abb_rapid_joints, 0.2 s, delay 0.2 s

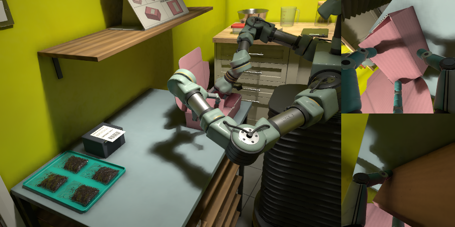R joints 110 8 -110 112 -139 90 158, 512 30 822, 56 2 -83, -23 96 -13, 8, tips 0 -21 144, 2 8 141, -7 4 142. L joints 73 63 -51 97 -91 107 93, 460 262 917, -1 -72 -70, 1 70 -72, 93, tips 0 50 147, 48 -28 146, -51 -30 145. Torso joints 181. Base. Camera 87 1147 1413, 45 -75 -48, -88 -47 -8
T_ROB_R: MoveAbsJ [109.7,7.6,-109.7,112.2,-138.6,89.6,158.1], vmax, fine, tool0;
T_ROB_R: g_MoveTo 8.4;
T_ROB_R: Set_thumb [0.0,-20.5,144.2];
T_ROB_R: Set_index [2.1,7.5,141.1];
T_ROB_R: Set_middle [-6.9,4.4,141.6];
T_ROB_L: MoveAbsJ [73.4,62.9,-51.1,96.9,-90.9,107.3,93.2], vmax, fine, tool0;
T_ROB_L: g_MoveTo 93.2;
T_ROB_L: Set_thumb [0.0,49.8,146.6];
T_ROB_L: Set_index [47.6,-27.8,145.8];
T_ROB_L: Set_middle [-50.9,-29.6,145.2];
Set_torso [181.0];
Set_base [0.0,0.0,0.0];

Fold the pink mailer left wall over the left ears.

T_ROB_R: MoveAbsJ [109.5,7.5,-109.8,111.9,-138.4,89.5,158.0], vmax, fine, tool0;
T_ROB_R: g_MoveTo 18.0;
T_ROB_R: Set_thumb [0.0,7.1,127.5];
T_ROB_R: Set_index [-19.0,-11.4,118.3];
T_ROB_R: Set_middle [19.4,-11.2,118.6];
T_ROB_L: MoveAbsJ [76.1,59.8,-55.1,101.7,-98.9,107.8,99.3], vmax, fine, tool0;
T_ROB_L: g_MoveTo 82.8;
T_ROB_L: Set_thumb [0.0,49.6,146.4];
T_ROB_L: Set_index [40.0,-23.4,146.7];
T_ROB_L: Set_middle [-44.3,-25.3,146.8];
Set_base [-0.1,-0.1,0.0];
